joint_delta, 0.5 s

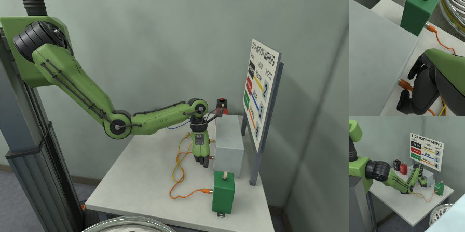R joints 30 19 71 -100 116, 566 -363 903, 34 24 -91, -46 -80 -39, 14, tips 18 26 106, 17 68 107, 7 44 74, -10 40 66. Torso joints 809. Base. Camera 237 -893 1406, 30 84 -45, 94 -35 -2

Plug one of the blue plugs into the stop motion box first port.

R476515592421497501t500500500i500500500m500500500r500500501 B500500500
